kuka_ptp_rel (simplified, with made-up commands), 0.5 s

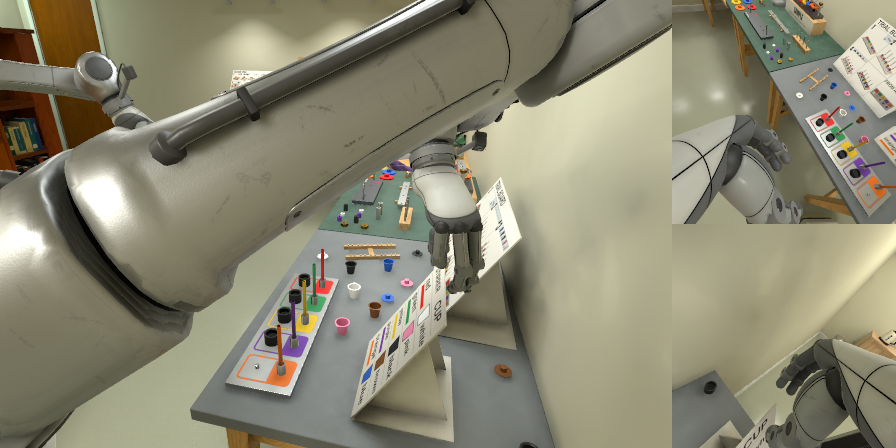R joints 112 51 -117 81 -65 105 -10, 583 -259 298, 4 -3 -100, -66 -75 0, 47, tips 13 19 134, 26 82 136, 7 82 136, -11 43 71. L joints 88 111 -94 105 -52 61 -144, 469 400 339, -25 -65 -72, -84 -23 50, 47, tips 13 -19 134, 26 -82 136, 7 -82 136, -11 -43 71. Torso joints 753. Base. Camera 115 -455 579, 68 61 -40, 67 -74 1

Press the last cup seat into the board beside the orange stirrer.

R: PTP_REL {A1 -5.35, A2 4.43, A3 -3.85, A4 -3.96, A5 -7.67, A6 -5.97, A7 -8.72}
R: GRIP(46.4)
L: PTP_REL {A1 -0.09, A2 -0.03, A3 -0.10, A4 -0.11, A5 0.09, A6 -0.08, A7 -0.19}
